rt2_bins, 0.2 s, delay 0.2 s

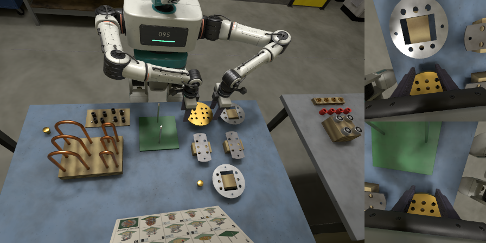R 344 116 51, 0 1 -100, -100 -4 0, 61. L 338 277 52, 0 -1 -100, 100 3 0, 60. Base. Camera 898 -77 872, -52 18 -84, 11 98 15

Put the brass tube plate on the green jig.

0 128 127 132 128 128 128 134 128 127 132 128 128 128 135 128 128 128
